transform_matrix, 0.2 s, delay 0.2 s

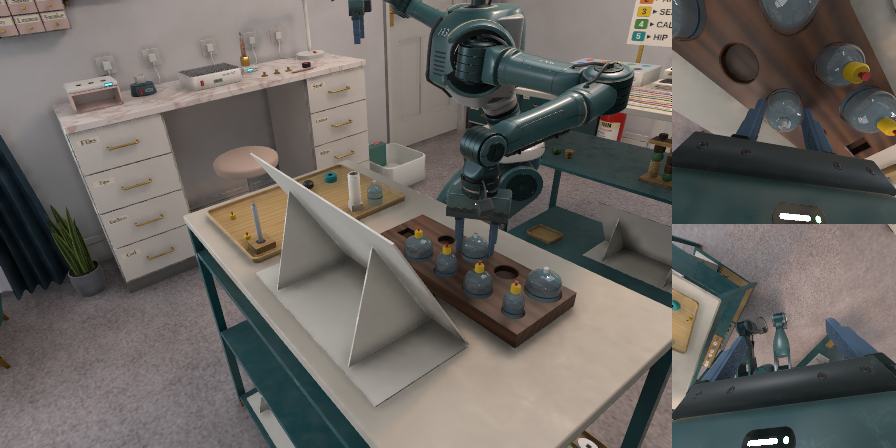R 389 -235 337, 0 0 -100, 0 -100 0, 110. L 76 625 53, 0 0 -100, 97 -24 0, 49. Base. Camera 185 1397 558, 18 -85 -50, -98 -16 -9
right matrix: 1.000 0.000 0.000 0.389 0.000 -1.000 0.000 -0.235 0.000 0.000 -1.000 0.337; gripper: 0.110
left matrix: 0.236 0.972 0.000 0.076 0.972 -0.236 -0.003 0.625 -0.003 0.001 -1.000 0.053; gripper: 0.049
base: 0.000 0.000 0.000

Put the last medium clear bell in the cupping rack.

left matrix: 0.235 0.972 -0.002 0.076 0.972 -0.235 0.001 0.625 0.000 -0.002 -1.000 0.049; gripper: 0.063
